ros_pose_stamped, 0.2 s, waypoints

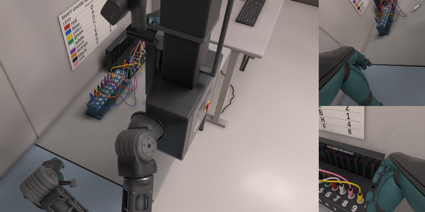R 453 -638 134, -2 51 -86, 99 15 7, 12, tips 18 28 106, 17 66 108, 7 43 74, -10 40 66. L 254 397 228, -1 0 -100, -64 77 0, 96, tips 15 12 123, 21 -106 124, 4 -106 125, -13 -107 122. Base. Camera -213 666 1148, 26 -60 -76, -90 -44 3
right_pose: {position: {x: 0.4525, y: -0.6383, z: 0.1340}, orientation: {x: -0.622, y: -0.737, z: -0.196, w: 0.178}}
right_gripper: {position: 0.0117}
right_thumb: {thumb_x: 0.0177, thumb_y: 0.0280, thumb_z: 0.1065}
right_index: {index_x: 0.0173, index_y: 0.0661, index_z: 0.1077}
right_middle: {middle_x: 0.0066, middle_y: 0.0433, middle_z: 0.0744}
right_ring: {ring_x: -0.0102, ring_y: 0.0404, ring_z: 0.0657}
left_pose: {position: {x: 0.2544, y: 0.3966, z: 0.2278}, orientation: {x: 0.341, y: -0.940, z: -0.002, w: 0.002}}
left_gripper: {position: 0.0960}
left_thumb: {thumb_x: 0.0150, thumb_y: 0.0120, thumb_z: 0.1231}
left_index: {index_x: 0.0211, index_y: -0.1057, index_z: 0.1242}
left_middle: {middle_x: 0.0040, middle_y: -0.1062, middle_z: 0.1253}
left_ring: {ring_x: -0.0125, ring_y: -0.1069, ring_z: 0.1215}
base: {forward: 0.0000, left: 0.0000, turn_left: 0.000}

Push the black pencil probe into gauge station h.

right_pose: {position: {x: 0.4437, y: -0.6436, z: 0.1250}, orientation: {x: -0.637, y: -0.721, z: -0.196, w: 0.191}}
right_gripper: {position: 0.0122}
right_thumb: {thumb_x: 0.0183, thumb_y: 0.0280, thumb_z: 0.1063}
right_index: {index_x: 0.0171, index_y: 0.0666, index_z: 0.1073}
right_middle: {middle_x: 0.0066, middle_y: 0.0434, middle_z: 0.0742}
right_ring: {ring_x: -0.0101, ring_y: 0.0402, ring_z: 0.0654}
left_pose: {position: {x: 0.2546, y: 0.3964, z: 0.2279}, orientation: {x: 0.341, y: -0.940, z: -0.002, w: 0.002}}
base: {forward: 0.0000, left: 0.0000, turn_left: 0.001}
